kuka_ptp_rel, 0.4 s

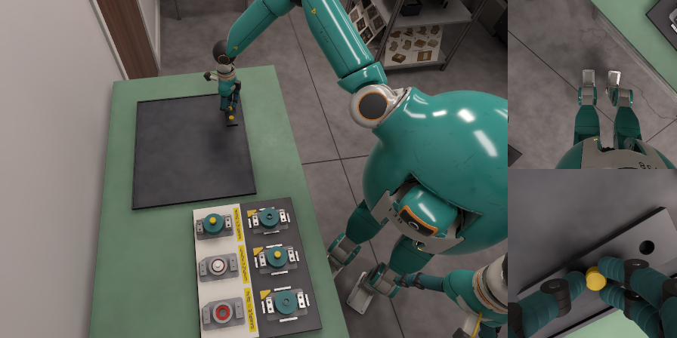R joints 56 133 -110 98 -44 41 -71, 79 -686 35, 0 1 -100, -94 -34 -1, 9, tips 0 -13 145, 12 12 146, -12 13 146. L joints 108 52 -52 109 -66 110 -2, 363 85 307, 0 0 -100, 0 -100 0, 126, tips 0 75 145, 12 -74 147, -12 -74 147. Torso joints 470. Base. Camera 646 -100 916, -41 -34 -85, -64 76 1

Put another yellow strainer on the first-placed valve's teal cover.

R: PTP_REL {A1 -0.27, A2 0.71, A3 0.80, A4 0.27, A5 -0.20, A6 0.69, A7 0.19}
R: GRIP(0.0)
L: PTP_REL {A1 -0.06, A2 0.10, A3 0.03, A4 0.07, A5 0.02, A6 -0.02, A7 -0.04}
